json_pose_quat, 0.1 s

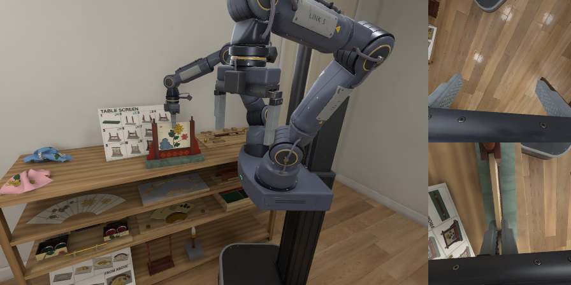R 510 -232 216, 0 0 -100, -34 94 0, 5. L 258 460 415, 0 0 -100, -71 71 0, 110. Base. Camera 327 864 544, -3 -93 -36, -100 2 3
{"right": {"position": [0.510, -0.232, 0.216], "rotation": [0.001, -0.172, 0.985, -0.001], "gripper": 0.005}, "left": {"position": [0.258, 0.460, 0.415], "rotation": [0.001, 0.383, -0.924, 0.000], "gripper": 0.110}, "base": [0.000, 0.000, 0.000]}

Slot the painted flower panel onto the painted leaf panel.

{"right": {"position": [0.510, -0.232, 0.214], "rotation": [0.000, -0.172, 0.985, -0.001], "gripper": 0.020}, "left": {"position": [0.259, 0.459, 0.415], "rotation": [0.000, 0.383, -0.924, 0.000]}}
